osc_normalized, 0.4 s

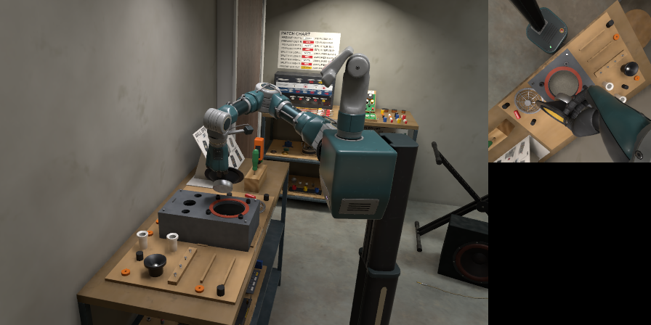R 422 -252 285, -2 -82 -58, 1 58 -82, 0, tips 14 42 123, 22 56 124, 4 55 124, -10 43 56, -22 42 51. Base. Camera 363 1077 836, -1 -93 -37, -100 0 2

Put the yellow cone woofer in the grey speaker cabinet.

[-0.077, 0.189, -0.110, -0.005, -0.003, -0.258, 1.00, 0.000, 0.000, 0.000, 0.000, 0.000, 0.000, 0.000, 0.000, 0.000, 0.000, 0.000, 0.000, 0.000, 0.000, 0.000, 0.000, 0.000, 0.000]
